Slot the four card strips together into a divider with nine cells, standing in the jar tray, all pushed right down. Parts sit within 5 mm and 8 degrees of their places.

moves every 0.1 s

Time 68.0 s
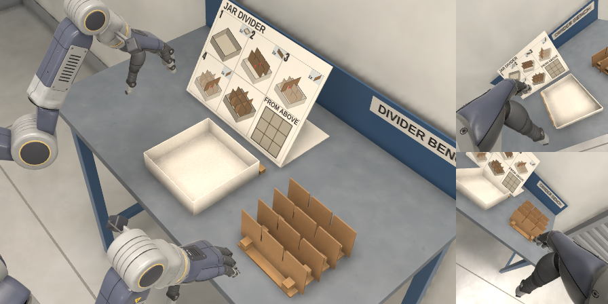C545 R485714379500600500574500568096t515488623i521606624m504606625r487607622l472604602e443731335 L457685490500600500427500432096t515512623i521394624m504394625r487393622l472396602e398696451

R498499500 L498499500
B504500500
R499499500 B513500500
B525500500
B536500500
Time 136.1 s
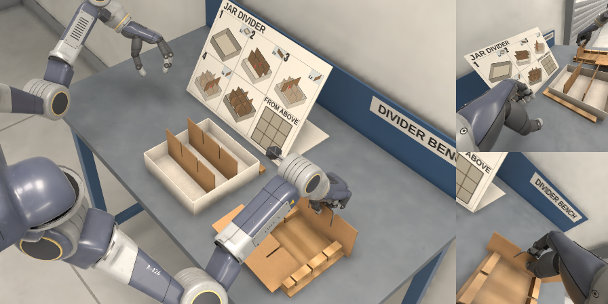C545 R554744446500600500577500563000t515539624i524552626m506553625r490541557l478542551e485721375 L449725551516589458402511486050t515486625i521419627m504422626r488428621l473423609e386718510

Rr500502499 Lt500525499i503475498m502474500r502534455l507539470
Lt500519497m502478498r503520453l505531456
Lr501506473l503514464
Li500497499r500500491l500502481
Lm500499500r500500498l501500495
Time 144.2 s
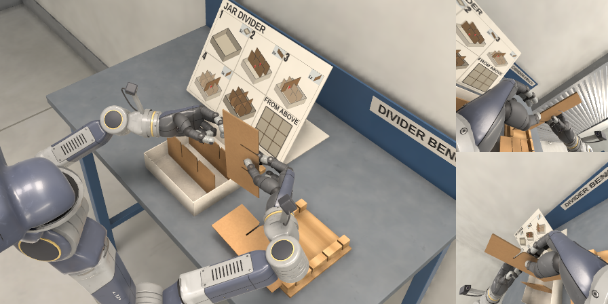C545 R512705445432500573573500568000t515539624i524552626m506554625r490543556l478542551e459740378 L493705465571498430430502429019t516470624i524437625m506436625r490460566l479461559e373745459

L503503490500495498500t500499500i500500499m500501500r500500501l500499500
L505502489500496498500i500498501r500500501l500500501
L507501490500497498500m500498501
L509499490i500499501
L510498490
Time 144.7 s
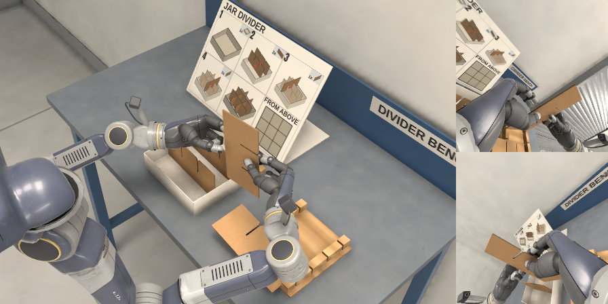C545 R512705445432500573573500568000t515539624i524552626m506554625r490543556l478542551e459740378 L497706460575497434434504425019t515470625i524436626m506437625r490460566l479461560e373745457

L510498491
L508499491
L505499494
L502499497
hold
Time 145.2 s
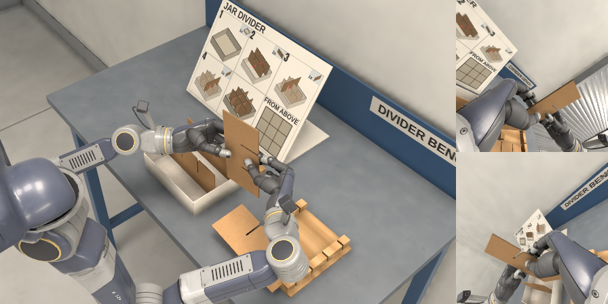C545 R512705445432500573573500568000t515539624i524552626m506554625r490543556l478542551e459740378 L501706456575497434434504425019t515470625i523436626m506437625r490460566l479461560e377744456

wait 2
L499500499t500494500i500506500m500505500
L499500498
Lt500494500i500506500m500505500
L499499499t500494500i500506500m500505500
Lt500495500i500506500m500505500
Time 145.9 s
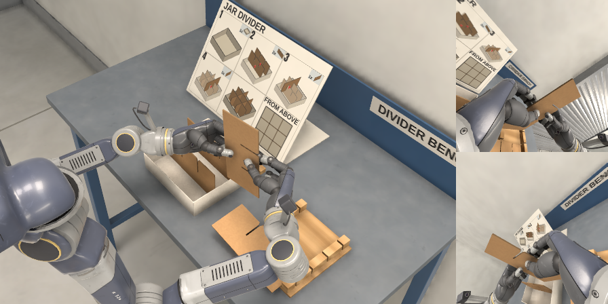C545 R512705445432500573573500568000t515539624i524552626m506554625r490543556l478542551e459740378 L502706456575497434434504425006t515464625i524443626m506443625r490460566l479461560e377744456

Lt500495500i500506500m500505500
Lm500505500
Lt500494498i499503498m500501499r500500499l500500499
Lt500489496i499504498m500502498r500500497l501500497
Lt501488496i499504498
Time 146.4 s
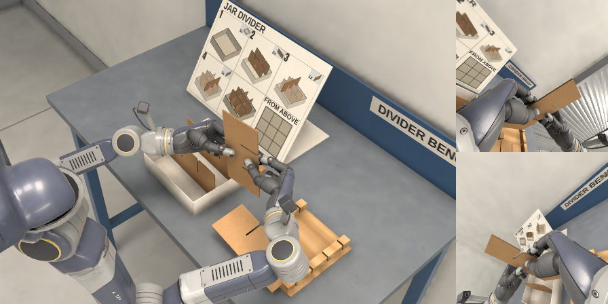C545 R512705445432500573573500568000t515539624i524552626m506554625r490543556l478542551e459740378 L502706456575497434434504425000t515461625i524447626m506446625r490460565l479461559e377744456

Rt501505498i499496498m500498499 Li499506498m500504498r500500497
Rt500502500i500499500m500499500 Lm500505498r500500497l501500497
Rt500499500i500501500m500501500 Lr500500497
Rt500498500i500503500m500502500
Rt500497500i500504500m500504500 L498499500r500500497l500500498
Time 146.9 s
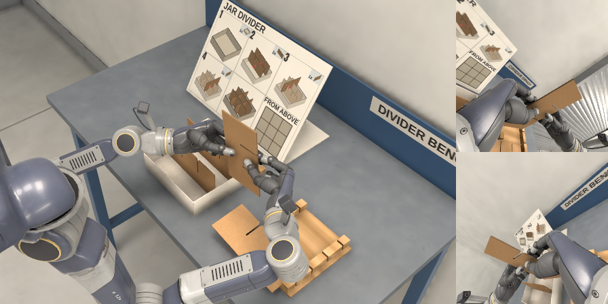C545 R512705445432500573573500568001t515537624i524553626m506555625r490543556l478542551e459740378 L502706456575497434434504425000t515460625i524447626m507446625r490460561l479461555e377744456

Rt500496500i500505500m500505500
Rt500491500i500512500m500509500r500498504l500498504
Rt500493500i500510500r500499503l500499503 Lr499499498l500499498
Rm500506500r500498507l501498506
Ri500502500r500500504l501499503
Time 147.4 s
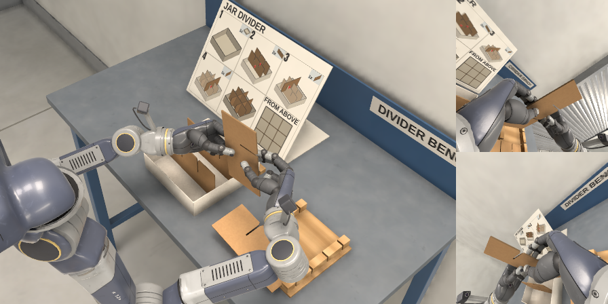C545 R512705445432500573573500568021t515529624i524565626m506565625r490541560l478540554e459740378 L502706456575497434434504425000t515460625i524447626m507446625r490460558l479460552e377744456

Rr500500504l500500502 Lr500499499l500499499
R499499499r500500502l500500502
R501499497r500500502l500499502
R506499493r500500502l501499503 Lt502490497r500498499l500499499
R510500489r500500502
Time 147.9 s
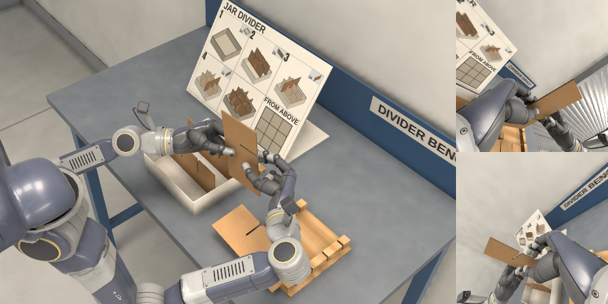C545 R514705443432500573573500568022t515528624i524566626m506566625r490541565l479539558e460740377 L502706456575497434434504425000t515460625i524447626m507446625r490459556l478459551e377744456

R512500486r500499501
R513499484r500499501
R512499486
R508499490e509495493
R504499495
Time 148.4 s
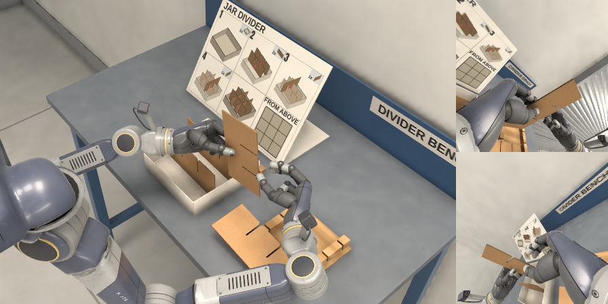C545 R521705436432499573573500568022t515528624i524566626m506566625r490540566l479539559e465737375 L502706456575497434434504425000t516460625i524447626m507446625r490457556l478458550e377744456

hold
hold
hold
hold
R499500501499499499500 L498499502501501501500
R500501501498499498500 L497498504502502502500
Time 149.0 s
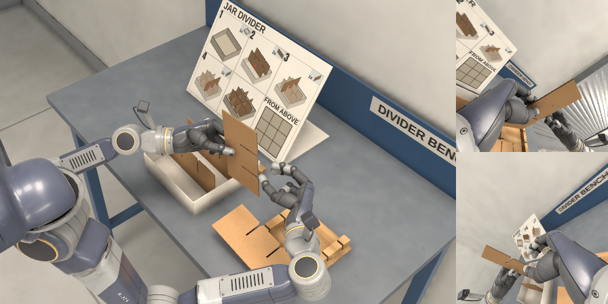C545 R521705436432501573573500568022t515528624i524566626m506566625r490540566l479539559e466737374 L501706456574498433433504426000t516460625i524447626m507446625r490457556l478458550e377744456

R501502501498498497500 L495496506504503504500
R501502501497497496500 L494494508505504505500
R502502503496496495500 L493494509506505505500
R503502503496496494500 L493494510506506506500
R503502503496496494500 L494494511506506506500
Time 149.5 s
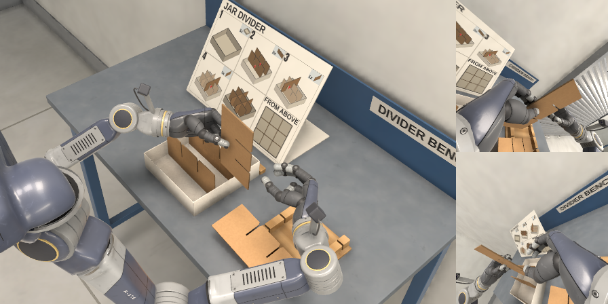C545 R523707437428510569569499572022t515528624i524566626m506566625r490540566l479539559e471733374 L499705460569511428427504431000t516460625i524447626m507446625r490457556l478458550e381743458

R503503504496496495500 L494494510506506506500
R503504504496496495500 L494494509506506507500
R503503503496496494500 L493494510506506507500
R503503503495496494500 L493495510507506506500
R503503503495496495500 L494495510507507506500
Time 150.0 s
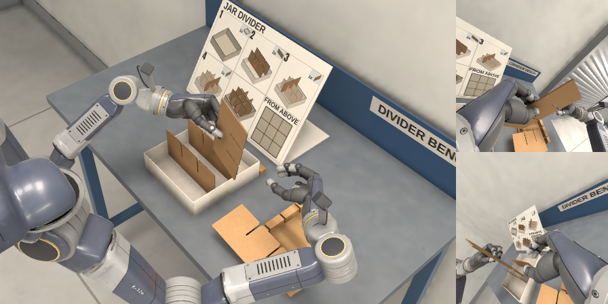C545 R526710438424524561562499578022t515528624i524566626m506566625r490540566l479539559e477729374 L496702466557529423419503441000t516460625i524447626m507446625r490457556l478458550e389740463

R503503503496496495500 L494495510506507506500
R503503503496496494500 L494494511506506506500
R502503504496496494500 L494495511507506506500
R502503503496496495500 L494496510508506505500
R502503503496496495500 L494496509508506504500
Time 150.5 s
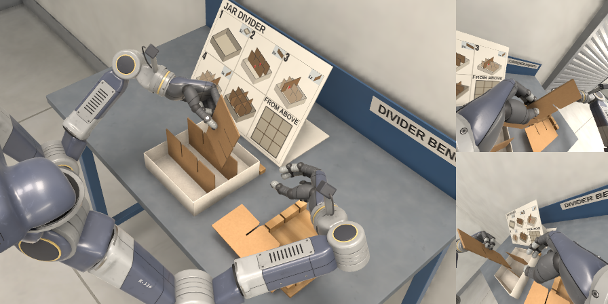C545 R528713440423535553556499583022t515528624i524566626m506566625r490540566l479539559e482723374 L493701472544544422413501451000t516460625i524447626m507446625r490457556l478458550e397734470

R503502503496496494500 L494496509508506503500e513489509
R503503504496496494500 L493496509508506503500
R502504505496496494500 L493497509508506503500
R501503505496496494500 L493497510508506504500
R500503504497496494500 L493497510508506504500
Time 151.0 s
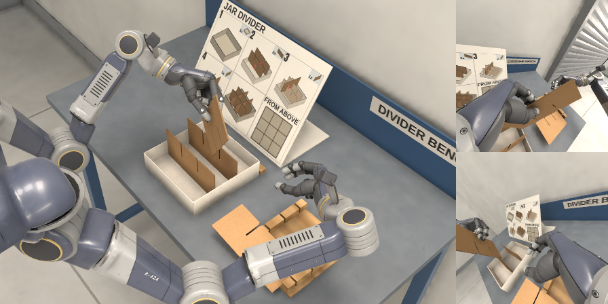C545 R530715442423547543549500587022t515528624i524566626m506566625r490540566l479539559e487718376 L490700477532558425408501462000t516460625i524447626m507446625r490457556l478458550e403729476

R500503504497496494500 L493497509509506503500
R499504505497496494500 L493497508509507503500
R499503505498495493500 L493497508508507504500
R499503505498496493500 L493497509508506503500
R499503505498496493500 L493497509508506503500t503490497
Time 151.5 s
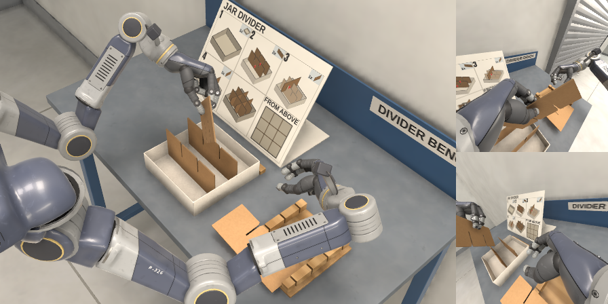C545 R531718444427558535542499591022t515528624i524566626m506566625r490540566l479539559e490715378 L486699482519571433404501473000t516460625i524447626m507446625r490457556l478458550e407723482

R499503505498496493500 L493497509508506503500
R499503505498496494500 L493498508508506502500
R499503504498496494500 L493499508509506501500
R499503504497496493500 L493499508509506501500
R499503505497496493500 L493498507509506501500
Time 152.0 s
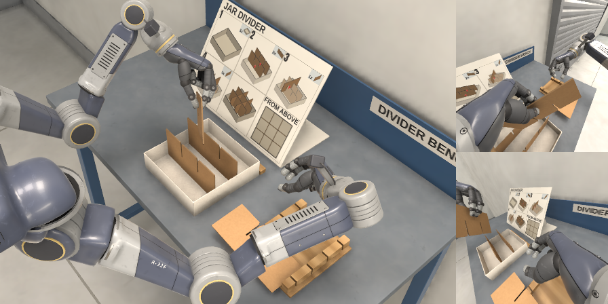C545 R531721446432568526534498594022t515528624i524566626m506566625r490540566l479539559e491712379 L483699487509582443401501485000t516460625i524447626m507446625r490457556l478458550e409718488

R499503505498496494500 L493499508509506500500
R499504505498496494500 L493499508509506500500
R499504505498496493500 L493499507508506501500
R499503505498496493500 L493499508508506501500
R499503505498496494500 L493499507509506501500
